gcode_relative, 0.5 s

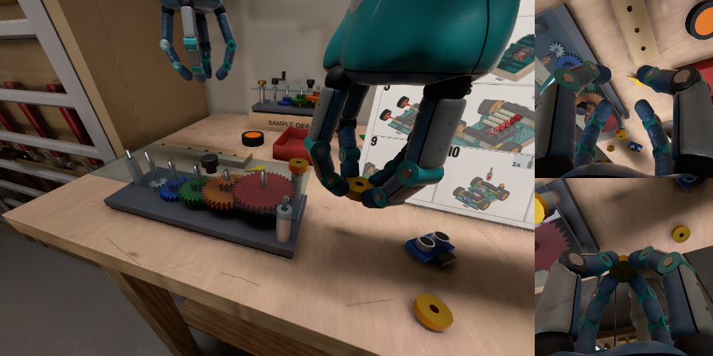R 309 27 110, 0 0 -100, -83 -56 0, 18, tips 0 -16 123, 15 0 123, 0 16 123, -17 0 122. L 426 284 173, 0 0 -100, 86 50 0, 36, tips 0 25 123, 24 0 123, 0 -25 123, -25 0 123. Base. Head 26 33. Camera 157 39 198, 75 37 -55, 44 -90 0

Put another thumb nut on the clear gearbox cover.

T1 G91 G1 X-6.2 Y39.3 Z-7.7 A-0.1 B0.5 C11.9 S3.2
T1 M100 (middle) -1.0 0.5 1.0
